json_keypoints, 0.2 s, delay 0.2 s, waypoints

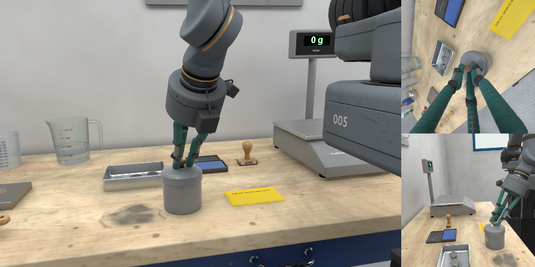R 312 -316 113, 11 -52 -85, -94 23 -26, 19. Camera 372 264 311, -17 -96 -24, -98 18 -3
{"arm": {"points": [298.8, -254.3, 215.0, 330.7, -320.9, 118.4, 294.1, -312.0, 108.0]}}

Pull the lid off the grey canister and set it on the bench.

{"arm": {"points": [299.2, -255.3, 239.3, 327.0, -320.7, 141.4, 298.3, -313.4, 133.2]}}
